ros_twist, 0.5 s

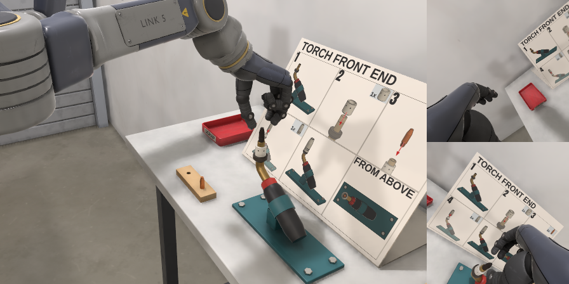R 588 -331 199, 8 0 -100, 100 -2 8, 25, tips 15 27 125, 24 66 125, 6 67 126, -10 40 66, -22 39 60. L 520 31 361, 0 0 -100, -100 0 0, 96, tips 15 12 123, 21 -106 124, 4 -106 125, -13 -107 122, -28 -104 102. Base. Camera 206 -890 524, 40 78 -48, 89 -45 0

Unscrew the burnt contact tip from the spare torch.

right_twist: {linear: {x: 0.000, y: 0.001, z: -0.002}, angular: {x: 0.01, y: -0.02, z: -0.27}}
right_gripper: {position: 0.024}
right_thumb: {thumb_x: 0.000, thumb_y: 0.000, thumb_z: 0.000}
right_index: {index_x: 0.000, index_y: 0.000, index_z: 0.000}
right_middle: {middle_x: 0.000, middle_y: 0.000, middle_z: 0.000}
right_ring: {ring_x: 0.000, ring_y: 0.000, ring_z: 0.000}
right_little: {little_x: 0.000, little_y: 0.000, little_z: 0.000}
left_twist: {linear: {x: 0.000, y: 0.000, z: 0.000}, angular: {x: 0.00, y: 0.00, z: 0.00}}
left_gripper: {position: 0.096}
left_thumb: {thumb_x: 0.000, thumb_y: 0.000, thumb_z: 0.000}
left_index: {index_x: 0.000, index_y: 0.000, index_z: 0.000}
left_middle: {middle_x: 0.000, middle_y: 0.000, middle_z: 0.000}
left_ring: {ring_x: 0.000, ring_y: 0.000, ring_z: 0.000}
left_little: {little_x: 0.000, little_y: 0.000, little_z: 0.000}
cmd_vel: {linear: {x: 0.000, y: 0.000}, angular: {z: 0.000}}
